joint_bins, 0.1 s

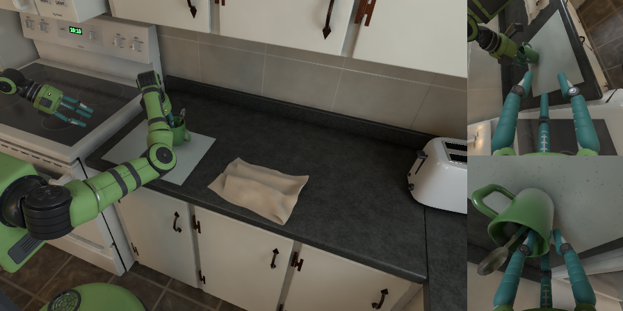R joints 73 17 -47 73 50 -104 -31, 632 -129 74, 30 4 -95, -89 38 -27, 32. L joints 138 56 -128 130 -67 23 -32, 439 49 182, 36 -74 -57, -90 -12 -41, 47. Torso joints 647. Camera -168 -734 774, 70 28 -66, 39 -92 2

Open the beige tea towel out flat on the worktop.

128 128 128 128 128 128 128 81 128 128 128 128 128 128 128 118 128
